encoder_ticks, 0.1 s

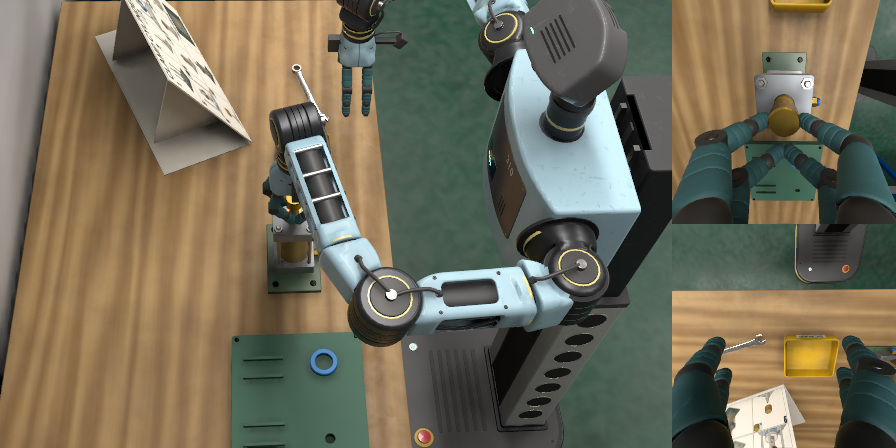R joints 54 86 -42 135 -83 100 139, 334 -304 185, 0 0 -100, 0 100 0, 112, tips 19 -66 131, 19 66 131, -19 66 131, -19 -66 131. L joints 93 14 -81 87 -88 99 -107, 457 -7 201, 0 0 -100, -100 0 0, 24, tips 18 20 130, 19 -20 131, -19 -5 130, -19 6 130. Torso joints 745. Base. Camera 497 816 1447, -7 -54 -84, -100 6 5
2666,3028,1572,3586,1108,3190,3626,112,19,-66,131,19,66,131,-19,66,131,-19,-66,131,3106,2203,1123,3036,1049,3178,835,24,18,20,130,19,-20,131,-19,-5,130,-19,6,130,745,0,0,2048

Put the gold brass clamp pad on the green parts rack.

2666,3029,1572,3586,1108,3189,3626,112,19,-66,131,19,66,131,-19,66,131,-19,-66,131,3110,2202,1128,3033,1053,3183,834,9,19,7,126,19,1,123,-19,12,120,-19,-11,121,745,0,0,2048
